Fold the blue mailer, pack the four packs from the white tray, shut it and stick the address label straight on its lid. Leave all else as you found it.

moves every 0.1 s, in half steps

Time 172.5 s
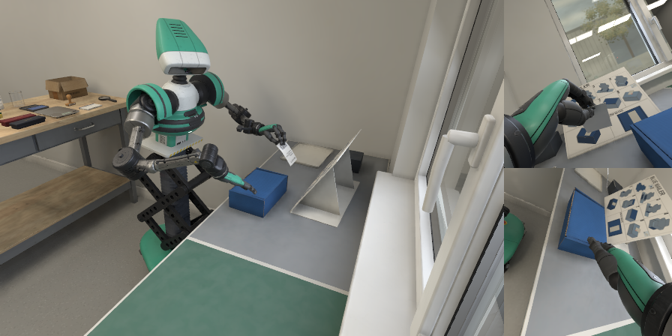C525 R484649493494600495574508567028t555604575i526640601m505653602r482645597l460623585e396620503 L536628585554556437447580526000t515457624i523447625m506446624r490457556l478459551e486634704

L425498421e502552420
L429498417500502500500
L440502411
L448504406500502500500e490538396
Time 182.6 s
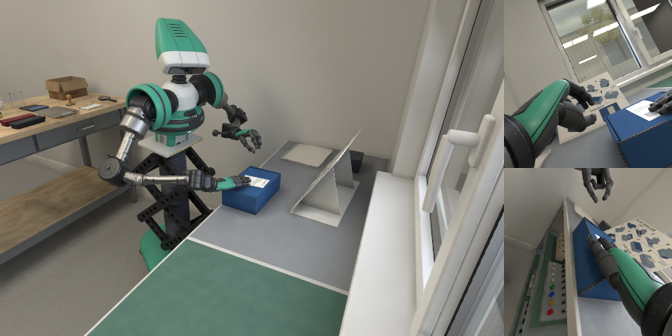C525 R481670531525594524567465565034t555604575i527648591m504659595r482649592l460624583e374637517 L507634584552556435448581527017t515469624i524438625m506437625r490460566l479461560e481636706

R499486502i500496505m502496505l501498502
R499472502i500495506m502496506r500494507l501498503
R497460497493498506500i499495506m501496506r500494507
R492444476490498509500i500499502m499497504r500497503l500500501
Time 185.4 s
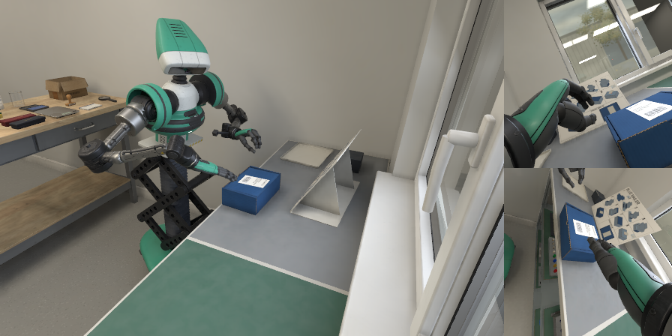C525 R465642503505600504585494553029t555604575i527643597m505653602r482645598l460622585e365616506 L507634584552556435448581527017t515469624i524438625m506437625r490460566l479461560e481636707

done
